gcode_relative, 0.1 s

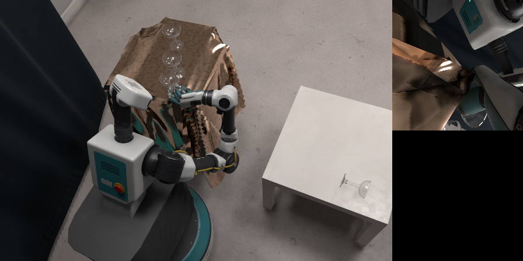R 438 -49 894, 39 92 4, -92 39 0, 11, tips 15 33 124, 24 58 126, 6 59 125, -10 43 56, -22 42 51. Camera -234 -697 2112, 38 34 -86, 43 -89 -16

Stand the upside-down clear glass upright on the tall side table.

G91 G1 X0.0 Y0.0 Z0.0 A0.0 B0.0 C0.0 S14.4
M100 (thumb) 0.5 -2.4 0.1
M100 (index) 0.1 2.7 0.3
M100 (middle) 0.1 2.7 0.3
